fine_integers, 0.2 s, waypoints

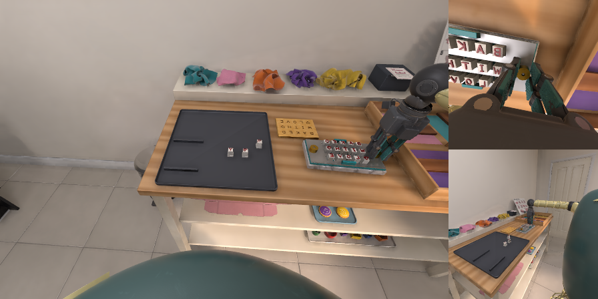R 704 -267 893, 0 0 -100, 15 -99 0, 22. Camera 124 29 1354, 63 26 -73, 37 -93 0
70421,-26666,89266,-31324,-2349,39,2248

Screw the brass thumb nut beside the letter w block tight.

70476,-26577,89261,-31050,4677,44,1322
